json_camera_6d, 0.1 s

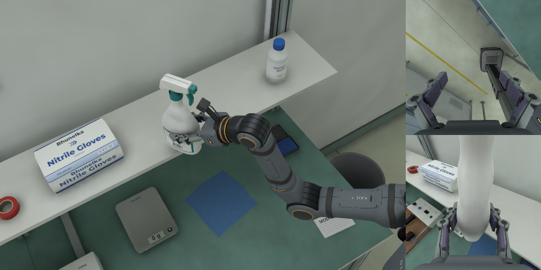R -54 -20 1135, -75 -5 66, 47 -74 48, 56. L 81 567 821, 6 57 82, 27 -80 54, 106. Camera 1469, -6 -57 -82
{"right": {"position": [-0.054, -0.020, 1.135], "rotation": [-0.466, -0.673, -0.574, 0.471, -0.739, 0.483], "gripper": 0.056}, "left": {"position": [0.081, 0.567, 0.821], "rotation": [-0.962, -0.183, 0.202, 0.265, -0.798, 0.541], "gripper": 0.106}}

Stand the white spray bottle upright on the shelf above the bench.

{"right": {"position": [-0.106, -0.053, 1.156], "rotation": [-0.448, -0.678, -0.582, 0.486, -0.731, 0.478], "gripper": 0.046}, "left": {"position": [0.081, 0.567, 0.820], "rotation": [-0.962, -0.183, 0.202, 0.265, -0.798, 0.541], "gripper": 0.106}}
